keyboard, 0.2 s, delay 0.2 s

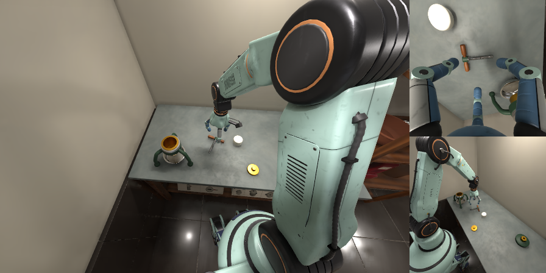R 66 558 413, -1 100 0, -87 -1 -50, 78, tips 0 -47 146, 40 23 146, -40 23 147. Base. Camera 700, 0 82 57, 100 0 0

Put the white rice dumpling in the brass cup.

> d40 f12 w11
